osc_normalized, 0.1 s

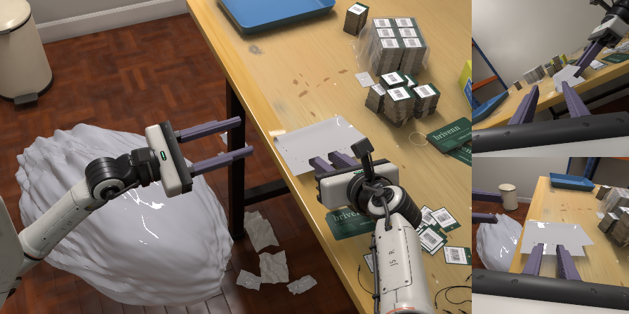R 695 -259 17, 66 57 -49, 65 -76 0, 28. L 653 -106 49, 73 -68 0, -64 -69 -33, 52. Camera 27 -380 775, 60 27 -75, 41 -91 0

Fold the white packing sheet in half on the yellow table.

[0.005, -0.001, 0.019, 0.000, 0.000, 0.000, 0.56, 0.000, 0.034, 0.015, -0.042, 0.053, -0.002, -0.44]
